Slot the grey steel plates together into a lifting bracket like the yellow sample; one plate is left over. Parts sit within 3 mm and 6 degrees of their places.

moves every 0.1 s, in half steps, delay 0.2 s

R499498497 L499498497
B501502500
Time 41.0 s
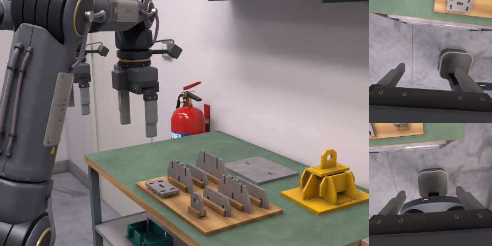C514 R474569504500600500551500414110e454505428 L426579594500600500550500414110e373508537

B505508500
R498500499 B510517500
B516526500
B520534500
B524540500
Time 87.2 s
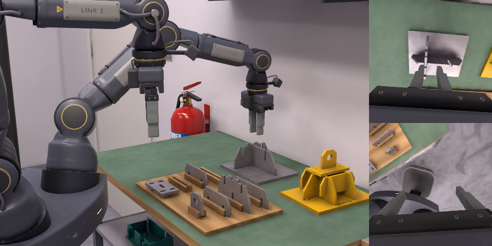C514 R481569506500600500509500400110e407505481 L555613645500600500548500412026e483533625

L480496445500532500500
L479498442500536500500
L481498441500538500500
L481498441500538500500
L481496441500538500500
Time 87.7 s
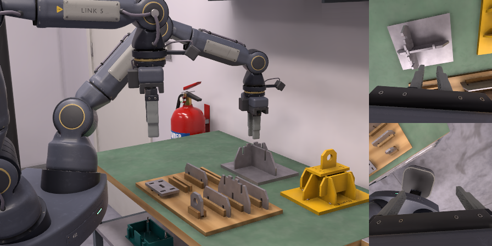C514 R481569506500600500509500400110e407505481 L551612631500600500521500402026e478527622

L479498440500538500500
L479498440500538500500
L480498438500538500500
L478498437500540500500
L478498437499540502500
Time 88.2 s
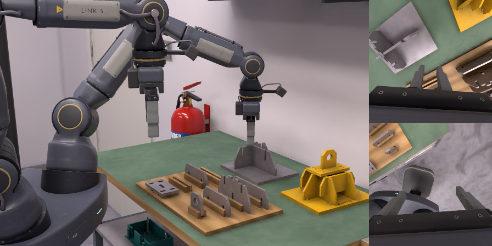C514 R481569506500600500509500400110e407505481 L546612614500600500485500401026e475522618

L480496438500538500500
L479498440498538499500
L478498441498538499500
L479498442500538500500
L479498440500538500500
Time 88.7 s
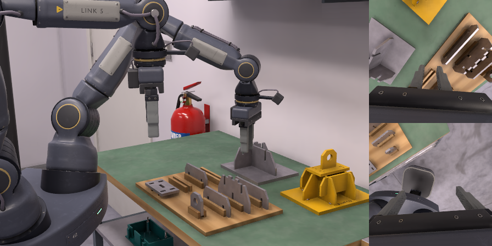C514 R481569506500600500509500400110e407505481 L541612598500600500450500413026e472520615

L479498440500538500500
L479498442500538500500
L481498441500536500500
L483498444500532500500
L482500446500524500500
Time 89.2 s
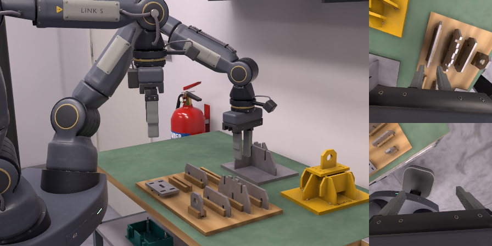C514 R481569506500600500509500400110e407505481 L537612582500600500423500437026e472519612

L482502449500516500500
L485510453
L486520458
L489530472
L493536484
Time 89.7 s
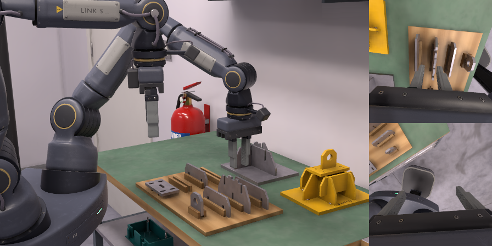C514 R481569506500600500509500400110e407505481 L533613568500600500413500450026e474520607

L496540495
L497540501
L499536502
L497534501
L497530501
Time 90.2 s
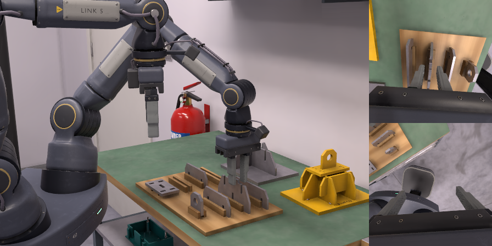C514 R481569506500600500509500400110e407505481 L532624565500600500414500450026e478523603

L497528501
L497524501
L498518499
L500510500
hold
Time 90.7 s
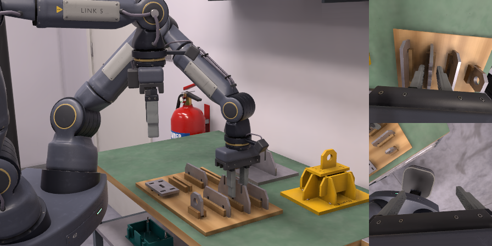C514 R481569506500600500509500400110e407505481 L532632565500600500414500450026e481526602

hold
hold
hold
hold
L499500502
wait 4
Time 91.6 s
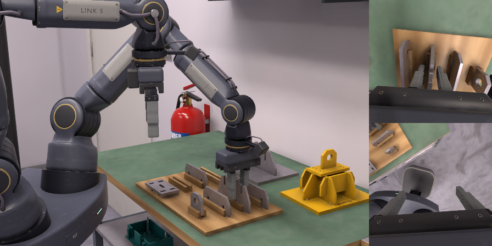C514 R481569506500600500509500400110e407505481 L532633565500600500414500450026e482526602

hold
hold
hold
hold
L497498501500500500487
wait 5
L498498499500500500487
hold
hold
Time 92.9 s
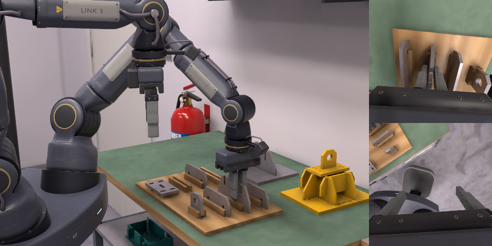C514 R481569506500600500509500400110e407505481 L532633565500600500414500450006e482526602

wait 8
L497488501
L497478501
L499468502
L500464500
L500456500
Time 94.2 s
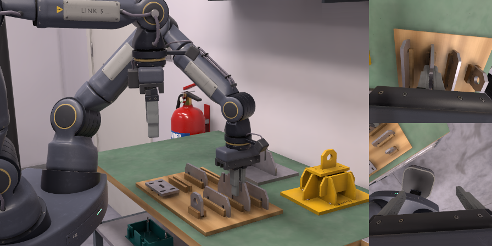C514 R481569506500600500509500400110e407505481 L532630565500600500414500450006e481525602

L498454499
L497450501500498500500
L497448501500496500500
L499446502500486500500
L501444506500476500500
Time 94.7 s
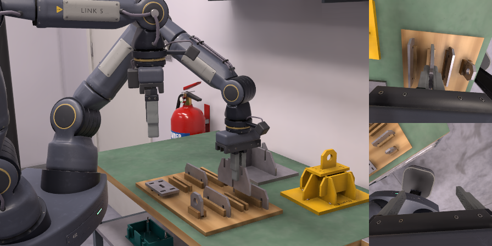C514 R481569506500600500509500400110e407505481 L532619565500600500414500449006e477522604

L507450519500470500500
L515458533500468500500
L521474549502468501500
L526488556502466501500
L528496560500464500500
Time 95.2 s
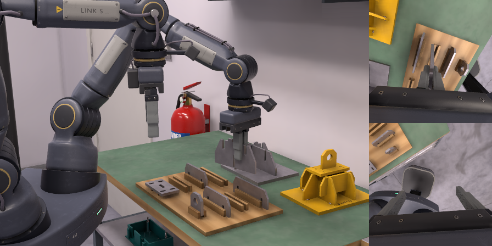C514 R481569506500600500509500400110e407505481 L535607570500600499429500430006e472518606

L528496560500464500500
L528496560500464500500
L527498559502464501500
L528498565503464499500
L527496562501464498500
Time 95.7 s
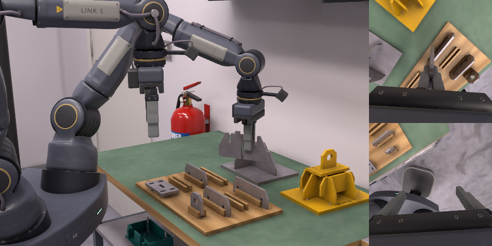C514 R481569506500600500509500400110e407505481 L543607586500600499456499410006e473519610

L526496561500464500500
L527496559500464500500
L528496560500464500500
L527496559500466500500
L525496558500464500500
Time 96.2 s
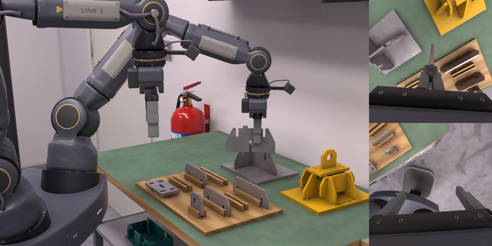C514 R481569506500600500509500400110e407505481 L550607603500600500489500401006e476522612

L525496558502464501500
L527496555500468500500
L526496552501470498500
L522496552501468498500
L520496548500470500500
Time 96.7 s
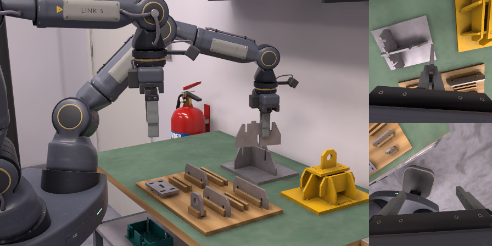C514 R481569506500600500509500400110e407505481 L558607619500600499521500402006e481528615

L520496548500472500500
L520498543500474500500
L517504537500482500500
L513510532500488500500
L508518521
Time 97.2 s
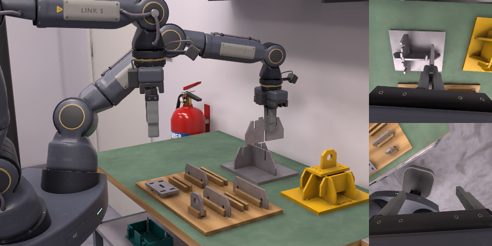C514 R481569506500600500509500400110e407505481 L564607632500600500546500411006e487535618

L504522509
L499524502
L496520500
hold
L497498498
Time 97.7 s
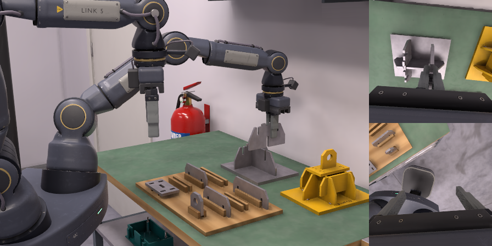C514 R481569506500600500509500400110e407505481 L566614636500600500549500413006e490541620

hold
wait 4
L495496497
hold
L497494498
L498494499500498500500
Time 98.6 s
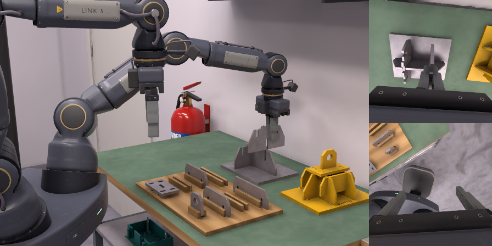C514 R481569506500600500509500400110e407505481 L566615636500600499549500413006e490541620

hold
hold
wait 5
L494496499
L494498499
L494498499
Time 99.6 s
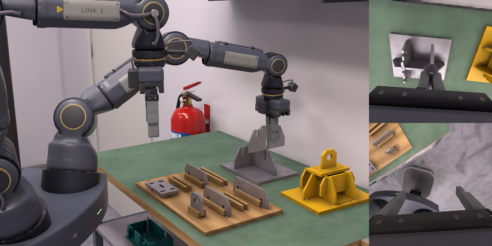C514 R481569506500600500509500400110e407505481 L566615636500600500549500413006e490541620

L496498500
L497498498
L497500498
L497504498
L496506500
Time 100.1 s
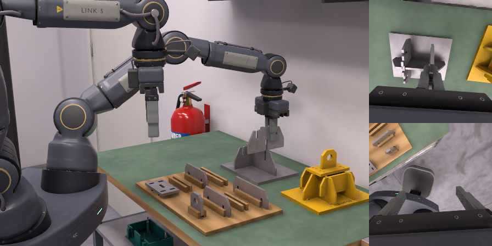C514 R481569506500600500509500400110e407505481 L565616635500600500550500413006e490540620

L497506501
L498506499
L498506499502502501500
L497506498
L497506498500500500500
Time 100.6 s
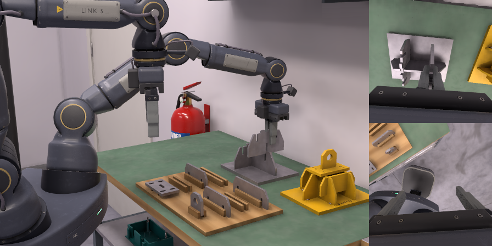C514 R481569506500600500509500400110e407505481 L565619636500600500549500413006e491541620

L497506498
L497506498
L497506498
L496506500
L496506500
